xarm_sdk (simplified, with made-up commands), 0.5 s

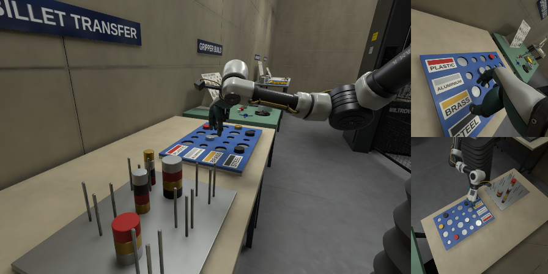R 420 -562 109, 0 0 -100, 33 -94 0, 55, tips 15 12 124, 23 82 126, 6 82 126, -10 40 66, -21 39 59. Base. Camera 406 158 339, 7 -94 -34, -100 -8 3
arm.set_servo_cartesian([420.5, -561.9, 109.4, 180.0, 0.1, 19.3])
arm.set_gripper_position(490)
arm.move_thumb(15.3, 11.7, 124.2)
arm.move_index(23.3, 81.9, 125.6)
arm.move_middle(5.9, 82.2, 125.7)
arm.move_ring(-9.8, 40.2, 66.1)
arm.move_little(-21.2, 38.6, 59.3)
base.move(0.0, 0.0, 0.0)

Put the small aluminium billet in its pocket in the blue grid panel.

arm.set_servo_cartesian([481.4, -449.5, 127.0, 180.0, 0.1, 33.0])
arm.move_thumb(15.4, 11.5, 124.2)
arm.move_index(23.3, 81.7, 125.6)
arm.move_middle(5.9, 82.7, 125.7)
arm.move_ring(-9.9, 40.3, 65.6)
arm.move_little(-20.9, 38.7, 59.3)
base.move(0.0, 0.1, 0.0)
